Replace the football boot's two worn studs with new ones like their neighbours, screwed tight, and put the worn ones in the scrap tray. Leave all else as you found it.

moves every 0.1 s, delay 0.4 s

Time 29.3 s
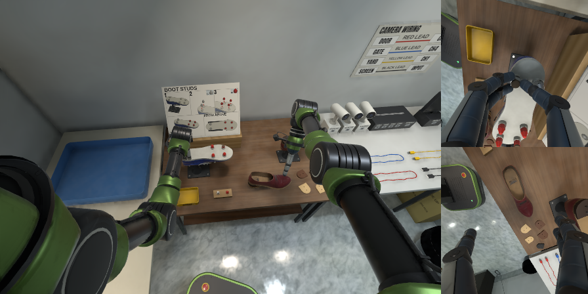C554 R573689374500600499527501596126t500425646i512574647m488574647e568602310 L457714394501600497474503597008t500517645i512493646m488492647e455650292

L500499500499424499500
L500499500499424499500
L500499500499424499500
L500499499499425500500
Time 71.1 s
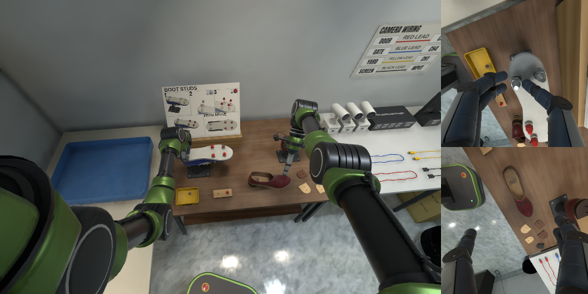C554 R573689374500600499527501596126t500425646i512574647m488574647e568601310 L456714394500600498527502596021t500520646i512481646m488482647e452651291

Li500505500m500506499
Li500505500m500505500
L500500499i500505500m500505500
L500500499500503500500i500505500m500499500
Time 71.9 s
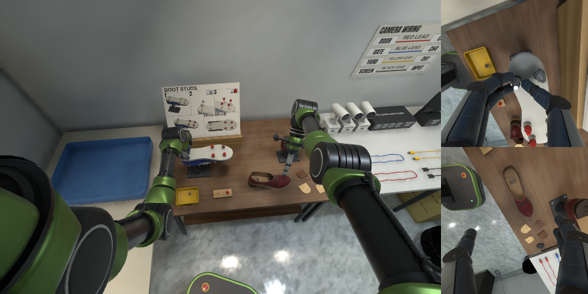C554 R573689374500600499527501596126t500425646i512574647m488574647e568602310 L456714394499600498525503597010t500520646i512492647m488493647e452651292

L500499501499574501500t500488496i500506497
L500498501499576502500t500487495i500506497m500508496
L500498501499576503500i500507497
L500498500499576502500
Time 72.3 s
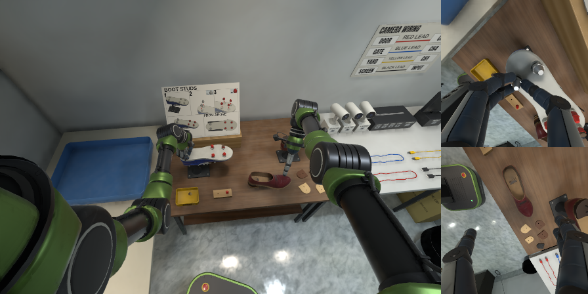C554 R572689374500600499527501596126t500425646i512574647m488574647e568601310 L456714394497600497565505576006t500518645i512494646m488495646e450649295

L500498500500576501500t500489496i500508497
L500498500500576500500
L500498500499575500500
L500498499499575500500
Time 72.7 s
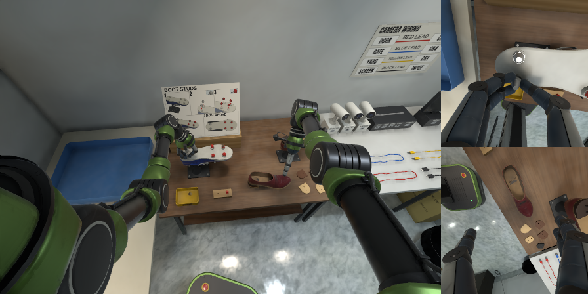C554 R572689374500600499527500596126t500425646i512574647m488574647e568602310 L456715395492600500600508502004t500517645i512494646m488496645e448642307

L500498499499576501500
L500498499499576501500
L500497498499576501500
L500497498499576501500
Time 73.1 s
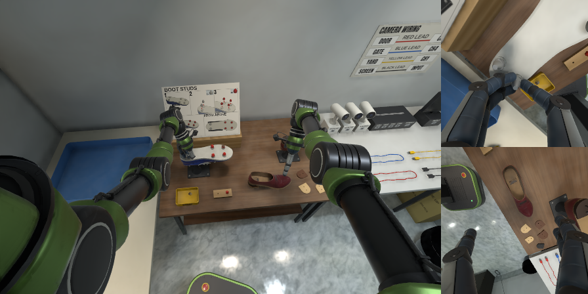C554 R572689374500600500527500596126t500425646i512574647m488574647e568602311 L456715395494600507567509426004t500517645i512495646m488497645e449632320

L500498498499576501500
L499498498500576502500
L499498498500576502500
L499498498501576502500
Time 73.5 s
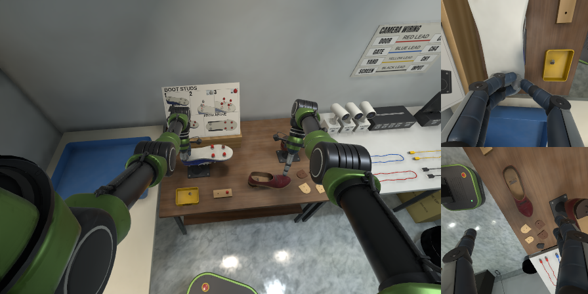C554 R572689374500600499527501596126t500425646i512574647m488574647e568601311 L457715395502600509489509401004t500517645i512495646m488497645e454623328

L499498498500576503500
L499498498501576504500
L499498498501576505500
L499498497502575505500
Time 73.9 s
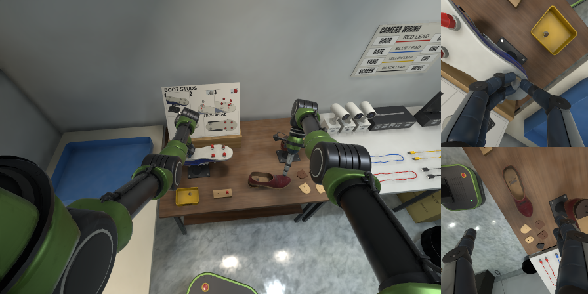C554 R572689374500600499527501596126t500425646i512574647m488574647e568602310 L457714395508600505418510443004t500517645i512494646m488497645e458631321

L499498497503575505500
L499498497503574504500
L498498498503556503500i500509496m500506498
L498498499502533502500
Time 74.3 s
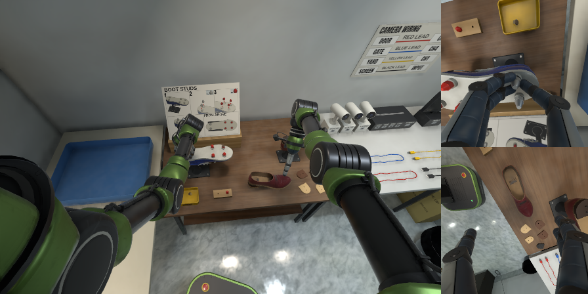C554 R572689374500600499527501596126t500425646i512574647m488574647e568602310 L457714395507600498403507524004t500516645i512494646m488496645e459641308

L498498499
Lt500489496i500510495m500508497
hold
hold
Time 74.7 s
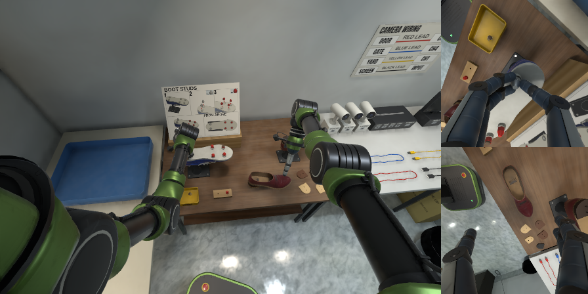C554 R573689374500600499527501596126t500425646i512574647m488574647e568601310 L457714394501600497445503584004t500516645i512494646m488496646e457649296

L499497498t500494498i500507497m500505498
L499496498500496499500t500499500i500501500m500501500
L499495498500476499500t500501500i500499500m500499500
L499495498499453499500t500502500i500498500m500498500
L499495498498436498500t500504499i500497499m500497499
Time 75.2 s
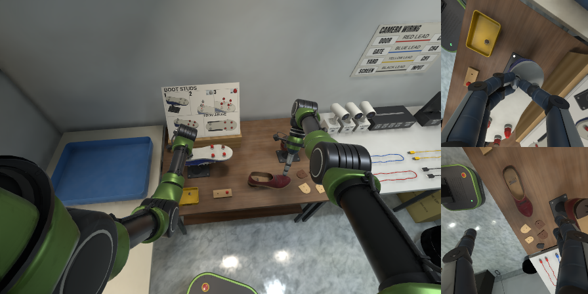C554 R572689374500600499527501596126t500425646i512574647m488574647e568602310 L457714395501600498452502588004t500515645i512493646m488496646e456650294

L499494499498428497500t500506500i500491500m500492499
L499495500499425497500t500509500i500488500m500486499
L499497500499425497500t500505500i500491500
L499498499499425498500t500500501i500495500m500493500
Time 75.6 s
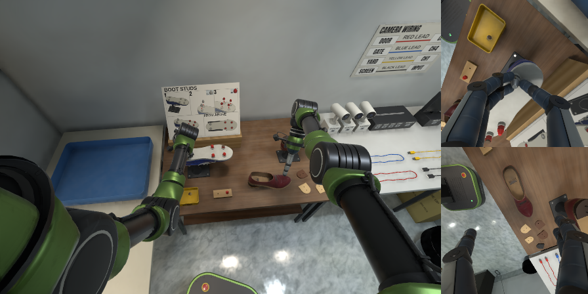C554 R573689374500600499527501596126t500425646i512574647m488574647e568601310 L457714394503600497435504576008t500517645i512492647m488493647e457648296

L499498498499425499500t500496500m500499500
L499498498499425500500
L499498498499425501500t500498500
L499498497498425500500
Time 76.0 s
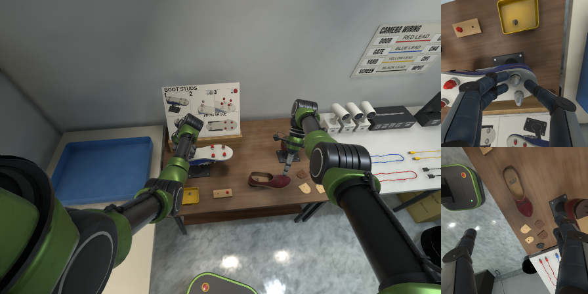C554 R572689374500600499527501596126t500425646i512574647m488574647e568602310 L457713395508600501400508504027t500525645i512481646m488481646e459641308

L499497497499425500500
L499497497499425500500
L498497497499425500500m500499501
L499498496499425499500
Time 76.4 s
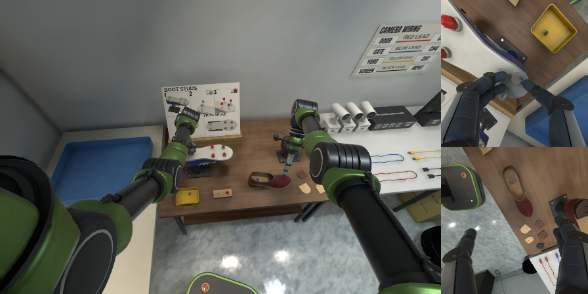C554 R573689374500600499527501596126t500425646i512574647m488574647e568602310 L457713395506600508431510428025t500522645i512480646m488479646e458631320

L499498497500425499500
L500498497500425499500
L500498497500424499500
L500498497500424498500
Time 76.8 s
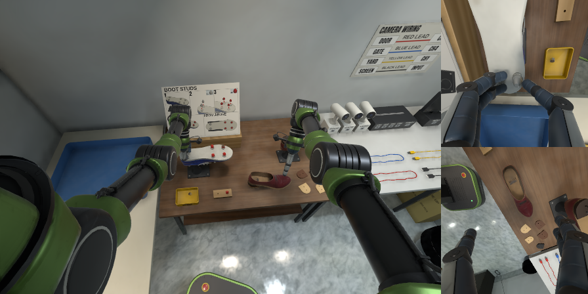C554 R572689374500600499527501596126t500425646i512574647m488574647e568602310 L456713395498600510507510401025t500522645i512480646m488480646e454625325

L500499496500425497500
L500499497501425496500
L501499497501425495500
L501500498502425495500
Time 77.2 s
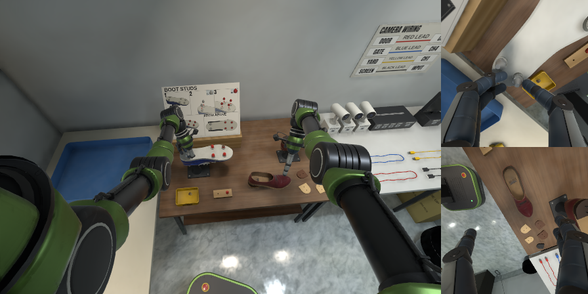C554 R573689374500600499527501596126t500425646i512574647m488574647e568602310 L456713395492599506572510432025t500522645i512480646m488479647e450633318

L501502498503425496500
L501502498503426498500
L502502498503430499500
L503500499503449500500
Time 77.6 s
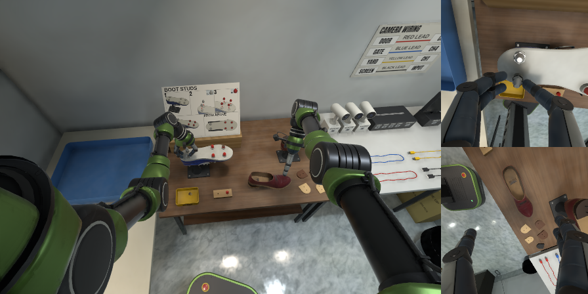C554 R573689374500600499527501596126t500425646i512574647m488574647e568601310 L456713395493600498598507520025t500522645i512480646m488479647e448643306

L502499500503471500500
L501498500502488501500
L500499499
hold
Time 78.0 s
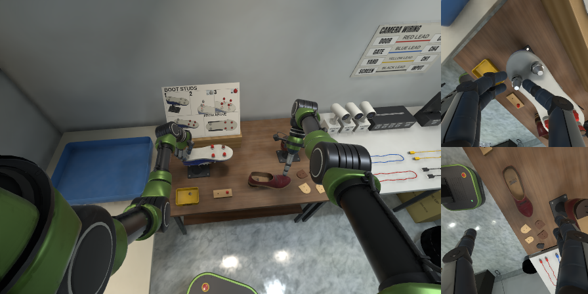C554 R573689374500600499527501596126t500425646i512574647m488574647e568602310 L456714394499600495551505586025t500522645i512480646m488479647e451649295

hold
hold
hold
L500500499500501500500t500497500i500503500m500504500
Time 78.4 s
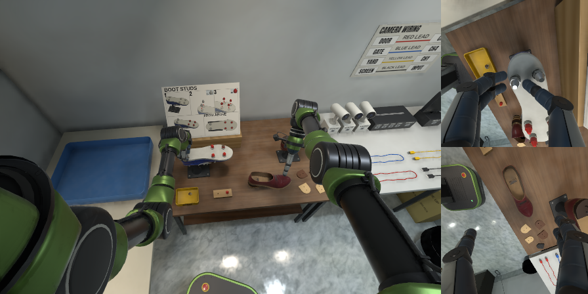C554 R573689374500600499527501596126t500425646i512574647m488574647e568601310 L456714395500600498528503596025t500522645i512480646m488479647e452651292

L500500498500502500500t500495500i500504500m500506500
L500501498500503500500i500504500
L501501498500503500500t500495500i500504500m500506500
Lt500501500i500504500m500506500
Lt500501500i500504500m500506500
L500500498i500505500m500506500
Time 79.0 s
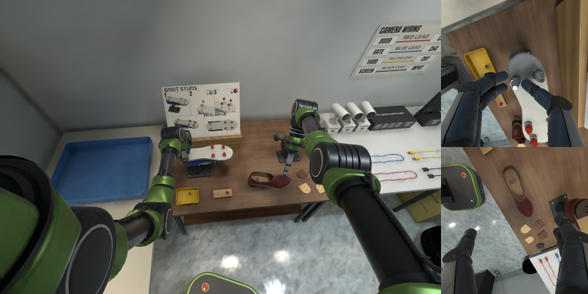C554 R573689374500600499527501596126t500425646i512574647m488574647e568602310 L456714395499600498528503596020t500519645i512482646m488482647e452651292

L500500498500504500500i500505500m500506500
L499500498500523500500i500505500m500506499
L499499499500544500500i500505500m500501499
L499499500499561501500i500505500
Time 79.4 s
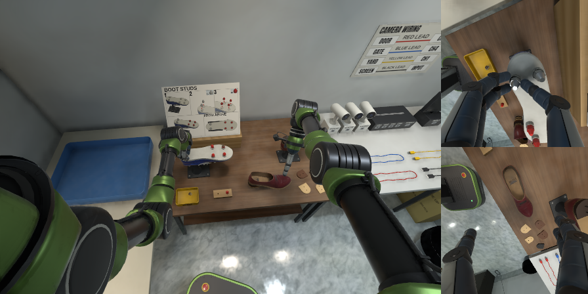C554 R573689374500600499527501596126t500425646i512574647m488574647e568602310 L456714394499600497531503595014t500518646i512486646m488489647e452651292

L500498501499570501500t500496499i500501500m500502500
L500498501498573502500t500492497i500503498m500506498
L501498500498575502500t500487495i500506496m500510496
L501497500499575502500t500486494i500507496m500511495
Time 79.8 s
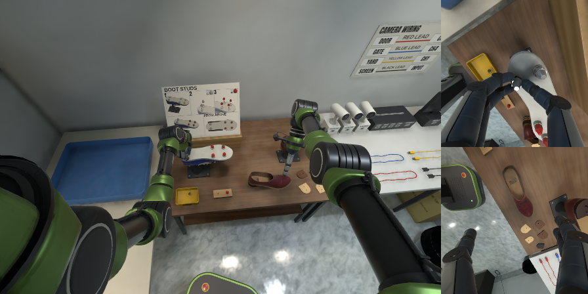C554 R573689374500600499527501596126t500425646i512574647m488574647e568602310 L456715394498600497543503590010t500520646i512491647m488494647e451650294

L501497499499575502500t500487495
L501497499500575501500m500509496
L501497500500575500500m500507497
L501497501499575499500m500504498
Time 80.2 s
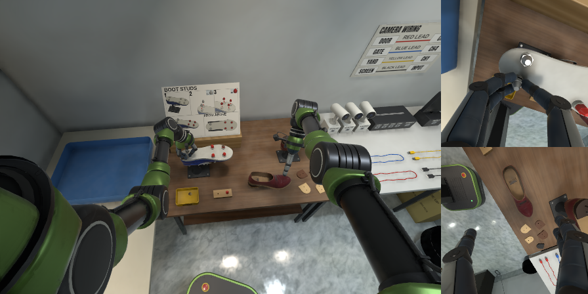C554 R573689374500600499527501596126t500425646i512574647m488574647e568602310 L456715394493600498596507526007t500518645i512495645m488495646e448644305

L501497501499575499500
L501496501499575500500m500499500
L502496500500576500500i500512495m500496501
L502497499500576500500i500513495
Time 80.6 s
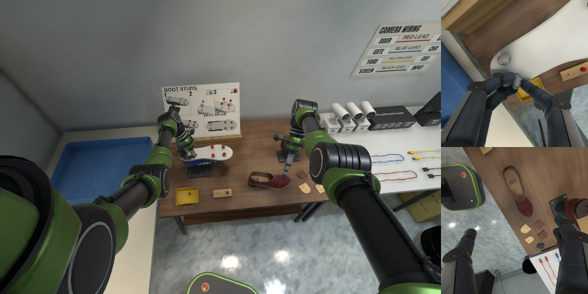C554 R572689374500600500527500596126t500425646i512574647m488574647e568602311 L456715394492600505584510446004t500517644i512492646m488500645e449634317

L502497498500576500500
L502497498500575501500i500514494m500495503
L501497497500575502500
L502497497500575502500
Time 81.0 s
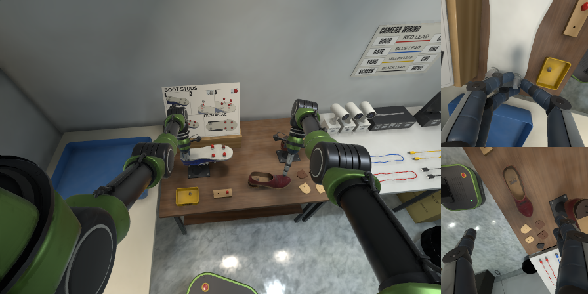C554 R573689374500600500527500596126t500425646i512574647m488574647e568602311 L456715395499600509516509402003t500517644i512491646m488503643e453624327

L502497498500575502500
L502497497500575503500
L501497497500576504500
L501497496501576505500
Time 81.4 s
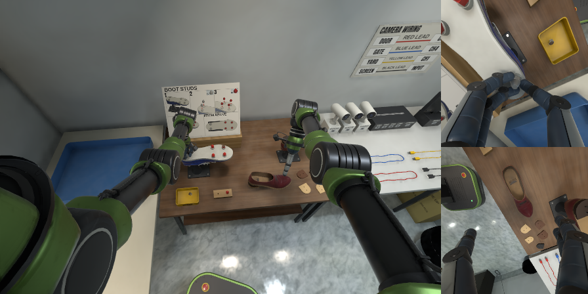C554 R573689374500600499527501596126t500425646i512574647m488574647e568601310 L457715395506599508446510417003t500517644i512492646m488502643e457629322

L500497496502576505500i500515492m500495503
L500497496503575505500
L499497496504573504500
L498497496504554503500
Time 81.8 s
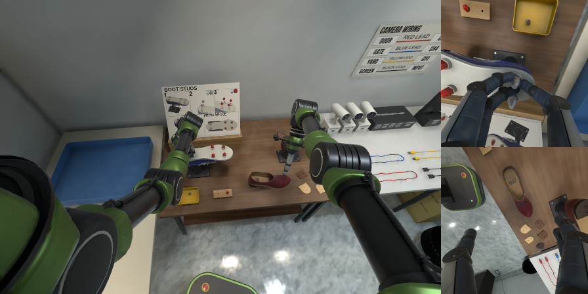C554 R573689374500600499527501596126t500425646i512574647m488574647e568601310 L457715395509600500401509495003t500517644i512491647m488502644e459639311

L498497497503531502500i500516492m500493503
hold
hold
hold
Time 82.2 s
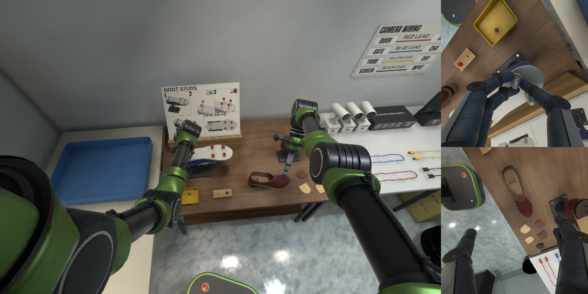C554 R572689374500600499527501596126t500425646i512574647m488574647e568602310 L457715394504600496430506571003t500517645i512491646m488502644e457647298

hold
L498496498t500494498i500509496m500497502
L498495498501497500500t500499500i500501500m500499500
L498494498500477500500t500502500i500499500
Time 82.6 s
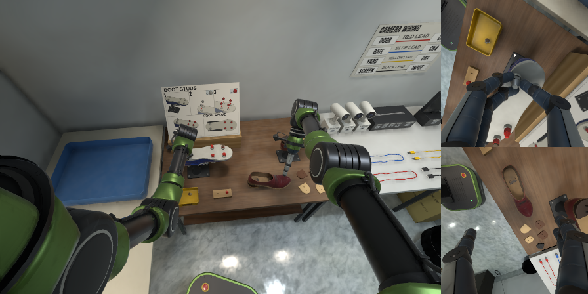C554 R572689374500600499527501596126t500425646i512574647m488574647e568602310 L457715394501600497451503587003t500517645i512491646m488502644e456649294

L498494498499454499500t500503500i500497500m500497500
L498493498498436499500t500504500i500496500m500496500
L498493499498428498500t500507500i500490500m500489500
L498495500499425498500t500505500m500481500
L498497500500425498500t500501501m500480501
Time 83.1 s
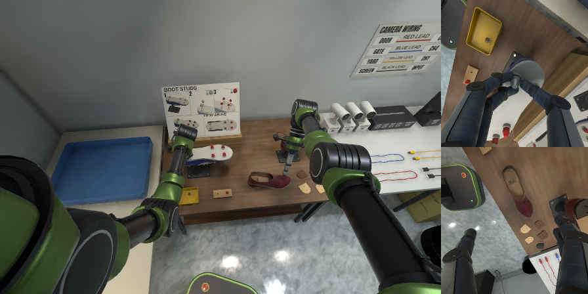C554 R572689374500600499527501596126t500425646i512574647m488574647e568602310 L457714394502600497446503584006t500518645i512490647m488501645e456649294

L499498500500425499500t500497500m500488501
L499498500499425500500t500497500m500497501
L499497499499425500500
L499496498499425500500
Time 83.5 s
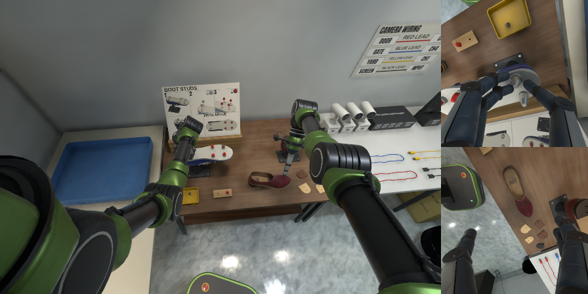C554 R572689374500600500527500596126t500425646i512574647m488574647e568602310 L457713394508600499403508525022t500524645i512482647m488489645e458643305

L499496497499425500500
L499497497499425500500
L499497497499425500500
L498498498499425500500
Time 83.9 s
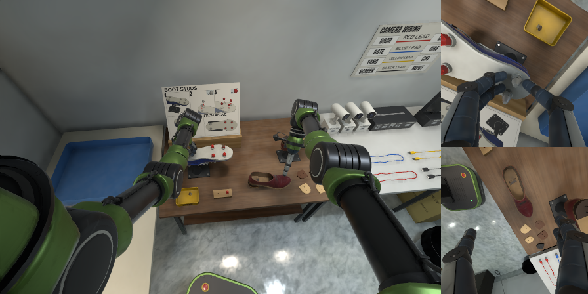C554 R573689374500600499527501596126t500425646i512574647m488574647e568602310 L457713395508600505412509453026t500522645i512480647m488478646e459633318

L498498497499425499500m500499501
L499498497500425499500
L500498497500425499500
L499499497500424499500
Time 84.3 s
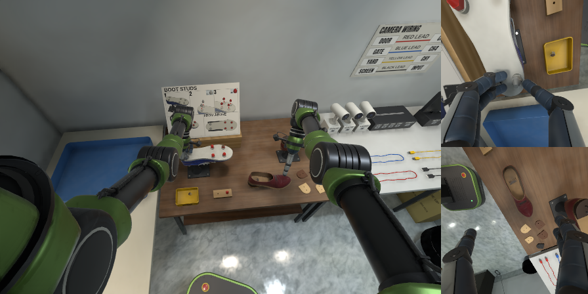C554 R572689374500600499527501596126t500425646i512574647m488574647e568602310 L457713395502600509476510403025t500522645i512479647m488481646e455626325

L500498497500425498500
L500499497500425497500
L501499497501425496500
L501499497501425495500
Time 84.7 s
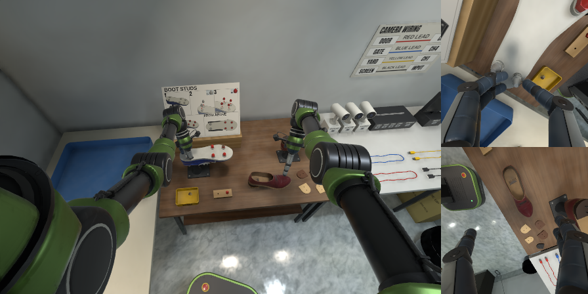C554 R573689374500600499527501596126t500425646i512574647m488574647e568602310 L456713395493600507565510424025t500522645i512480647m488479647e450631320

L501500497502425496500
L501501497503425496500
L501501497503426498500
L502501498503430499500
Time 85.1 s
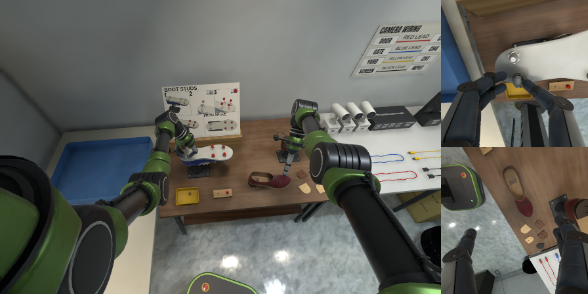C554 R573689374500600499527501596126t500425646i512574647m488574647e568602310 L456713395492600500600508499025t500522645i512480647m488479647e448640309

L502500499503449500500
L502499500503471500500
L502498500502488500500
L501499499
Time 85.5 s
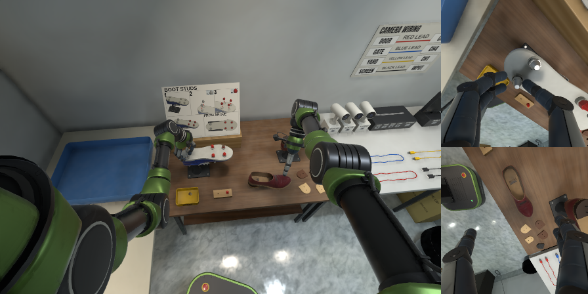C554 R573689374500600499527501596126t500425646i512574647m488574647e568602310 L456714394497600496567505574025t500522645i512480647m488479647e450648297

hold
hold
hold
L500500499500499500500t500493500i500505500m500506500
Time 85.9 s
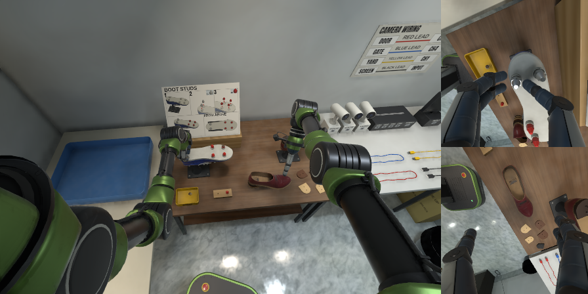C554 R573689374500600499527501596126t500425646i512574647m488574647e568601310 L456714394500600497529503596025t500522645i512480647m488479647e452651292

L500500499500498500500t500491500
Lt500496500i500505500m500506500
L500500499500498501500t500502500i500505500m500505500
Lt500496499i500502499m500503499
L500500498500499500500t500487495i500508496m500508496
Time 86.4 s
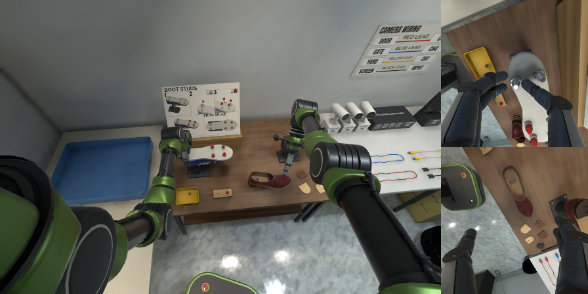C554 R573689374500600499527501596126t500425646i512574647m488574647e568601310 L456714394500600498527502596020t500518645i512482647m488482647e452651292

Lt500478490i500514493m500514493
L500500498500503500500t500476487i500515493m500516492
L499500497499521500500t500477488
L498499496499542500500i500510496
